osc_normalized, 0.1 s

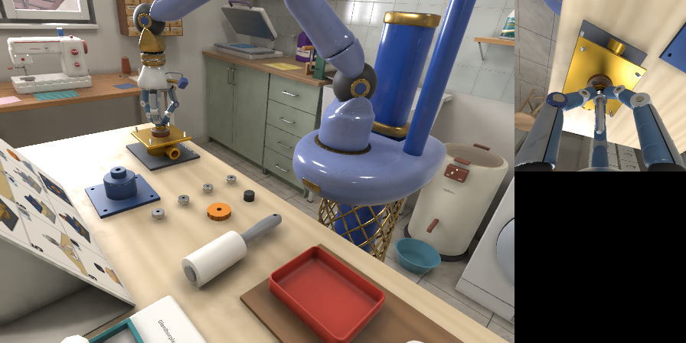R 450 -347 104, 0 0 -100, 99 -12 0, 15, tips 0 -16 146, 13 7 146, -14 8 147. Base. Camera 801 448 410, -60 -64 -48, -75 65 6

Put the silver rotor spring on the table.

[0.000, 0.000, 0.015, 0.000, 0.000, 0.000, 1.00, 0.000, 0.000, 0.000, 0.000, 0.000, 0.000, 0.000, 0.000, 0.000, 0.000, 0.000, 0.000]
